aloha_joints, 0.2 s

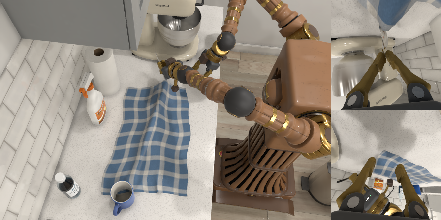R joints 120 34 68 122 80 60 -112, 460 -75 93, 45 20 -87, -41 91 0, 51. L joints 122 -1 42 81 -126 -2 84, 615 -110 100, 54 -64 -56, 77 64 0, 1. Torso joints 359. Camera 487 723 1118, 7 -51 -86, -99 -14 0
[2.126, -0.010, 0.729, 1.408, -2.198, -0.035, 1.467, 0.01, 2.103, 0.600, 1.193, 2.134, 1.399, 1.048, -1.960, 0.51, 0.359]

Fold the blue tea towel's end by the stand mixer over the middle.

[2.155, -0.046, 0.659, 1.382, -2.177, 0.075, 1.474, 0.00, 2.014, 0.542, 1.158, 2.072, 1.239, 0.960, -1.937, 0.54, 0.359]
